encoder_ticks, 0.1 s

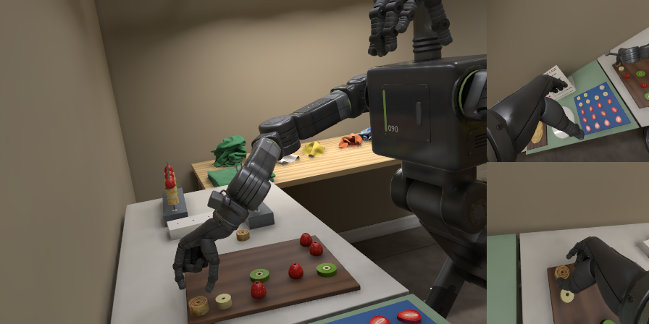R joints 79 -5 -91 48 -141 73 -64, 662 43 70, 27 26 -93, 71 -71 0, 30, tips 15 15 124, 15 78 125, 6 43 74, -10 40 66, -22 39 59. L joints 118 62 -56 104 91 -115 40, 363 329 483, 0 0 -100, -100 1 0, 96, tips 15 12 123, 21 -106 124, 4 -106 125, -13 -107 122, -28 -104 102. Torso joints 335. Base. Camera 785 761 480, -33 -91 -23, -92 37 -13
2947,1994,1015,2598,441,2874,1320,30,15,15,124,15,78,125,6,43,74,-10,40,66,-22,39,59,3391,2752,1409,3229,3088,734,2508,96,15,12,123,21,-106,124,4,-106,125,-13,-107,122,-28,-104,102,335,0,0,2048

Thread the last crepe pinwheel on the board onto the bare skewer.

2936,1990,1009,2586,435,2861,1325,30,15,15,124,16,78,125,6,43,74,-10,41,66,-21,39,60,3391,2752,1409,3229,3088,734,2508,96,15,12,123,21,-106,124,4,-106,125,-13,-107,122,-28,-104,102,335,0,0,2048
